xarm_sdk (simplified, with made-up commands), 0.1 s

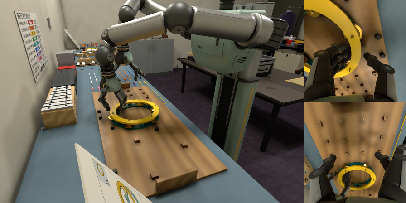R 506 -192 937, 0 0 -100, -100 9 0, 100, tips 0 -60 145, 23 100 131, 0 58 147, -23 103 129. L 612 -37 864, -6 3 -100, 83 -55 -7, 40, tips 0 31 145, 23 -28 146, 0 -27 147, -23 -28 147. Base. Camera 769 685 1239, -39 -81 -43, -90 44 0
right.set_servo_cartesian([505.9, -192.5, 937.4, 180.0, 0.1, -95.0])
right.set_gripper_position(673)
right.move_thumb(0.0, -59.6, 145.1)
right.move_index(23.0, 100.4, 131.2)
right.move_middle(0.0, 57.9, 146.7)
right.move_ring(-23.0, 102.8, 128.9)
left.set_servo_cartesian([612.5, -36.7, 864.3, -176.1, 0.7, 56.4])
left.set_gripper_position(272)
left.move_thumb(0.0, 31.0, 144.9)
left.move_index(23.0, -28.4, 146.4)
left.move_middle(0.0, -27.1, 146.7)
left.move_ring(-23.0, -28.2, 146.8)
base.move(0.0, 0.0, 0.0)

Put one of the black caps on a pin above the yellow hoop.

right.set_servo_cartesian([506.0, -192.6, 937.4, 180.0, 0.0, -95.0])
right.set_gripper_position(678)
right.move_thumb(0.0, -60.0, 145.1)
right.move_index(23.0, 103.4, 128.2)
right.move_middle(0.0, 58.3, 146.7)
right.move_ring(-23.0, 102.7, 129.0)
left.set_servo_cartesian([612.7, -36.6, 864.5, -176.1, 0.7, 56.4])
left.set_gripper_position(296)
left.move_thumb(0.0, 32.0, 145.3)
left.move_index(23.0, -30.2, 146.4)
left.move_middle(0.0, -29.5, 146.6)
left.move_ring(-23.0, -29.5, 146.7)
